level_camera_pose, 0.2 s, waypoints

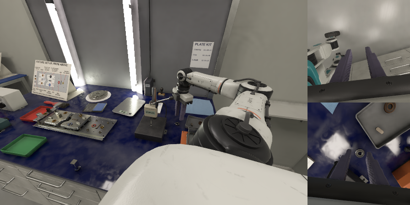R 155 472 611, 0 100 0, 40 0 -92, 39. L -348 327 -209, 0 100 0, -92 0 39, 35. Base. Head -69 32. Camera 531, 0 52 85, 100 0 0
R539618403500600500540500408039 L413582198500600500408500539035 B500500500 E500500

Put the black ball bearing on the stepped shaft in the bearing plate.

R538621401 E501500
